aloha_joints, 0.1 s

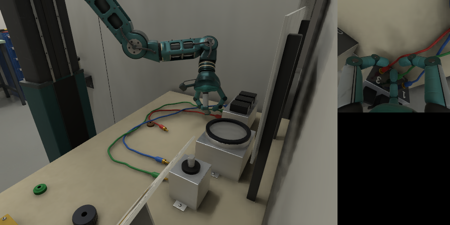R joints -25 27 67 -43 -100 -72, 535 114 50, 17 -3 -98, -7 100 -4, 25, tips 0 -21 137, 18 11 137, -17 10 136. Torso joints 841. Base. Camera 669 -585 429, -35 80 -48, 92 40 -1
[-0.436, 0.479, 1.170, -0.758, -1.749, -1.250, 0.17, 0.000, -0.021, 0.137, 0.018, 0.011, 0.137, -0.017, 0.010, 0.136, 0.841, 0.000, 0.000, 0.000]

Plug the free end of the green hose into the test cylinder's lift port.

[-0.365, 0.416, 1.348, -0.765, -1.809, -1.379, 0.18, 0.000, -0.021, 0.137, 0.019, 0.011, 0.137, -0.019, 0.010, 0.136, 0.841, 0.000, 0.000, 0.000]
